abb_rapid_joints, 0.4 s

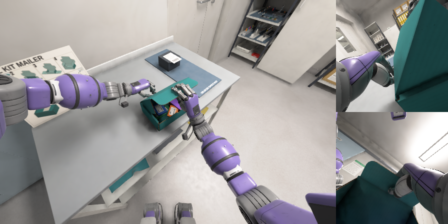R joints 24 12 -24 80 -3 55 23, 495 -27 1010, 76 64 10, -8 -7 99, 0, tips 15 42 123, 21 55 125, 5 57 122, -12 56 123. L joints 93 38 -117 72 37 18 49, 587 85 890, 24 -42 -88, -59 66 -47, 3, tips 15 -37 124, 21 -56 125, 4 -56 125, -12 -57 121. Torso joints 491. Base. Head 0 54. Camera 125 0 1373, 58 0 -81, 0 -100 0
T_ROB_R: MoveAbsJ [24.0,12.5,-23.7,80.0,-3.0,54.8,23.3], vmax, fine, tool0;
T_ROB_R: g_MoveTo 0.0;
T_ROB_R: Set_thumb [15.1,42.2,123.2];
T_ROB_R: Set_index [20.6,54.8,125.3];
T_ROB_R: Set_middle [4.8,57.0,122.4];
T_ROB_R: Set_ring [-12.5,55.5,122.5];
T_ROB_L: MoveAbsJ [93.4,37.6,-116.5,72.4,37.3,17.9,49.2], vmax, fine, tool0;
T_ROB_L: g_MoveTo 3.2;
T_ROB_L: Set_thumb [15.1,-37.5,124.2];
T_ROB_L: Set_index [21.0,-55.5,125.3];
T_ROB_L: Set_middle [3.9,-55.9,125.1];
T_ROB_L: Set_ring [-12.5,-56.6,121.4];
Set_torso [491.1];
Set_base [0.0,0.0,0.0];
Set_head [0.0,54.5];

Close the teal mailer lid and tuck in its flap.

T_ROB_R: MoveAbsJ [26.3,10.3,-24.1,75.8,-3.1,57.6,22.6], vmax, fine, tool0;
T_ROB_R: Set_thumb [17.2,50.7,120.1];
T_ROB_R: Set_index [19.7,43.4,120.8];
T_ROB_R: Set_middle [4.8,55.3,121.4];
T_ROB_R: Set_ring [-11.5,48.4,119.5];
T_ROB_L: MoveAbsJ [93.4,37.6,-116.5,72.7,37.2,18.0,49.1], vmax, fine, tool0;
T_ROB_L: g_MoveTo 3.4;
T_ROB_L: Set_thumb [15.2,-37.3,124.1];
T_ROB_L: Set_index [21.0,-56.0,125.5];
T_ROB_L: Set_middle [3.9,-55.7,125.7];
Set_base [0.0,-0.1,0.0];
Set_head [0.2,54.4];
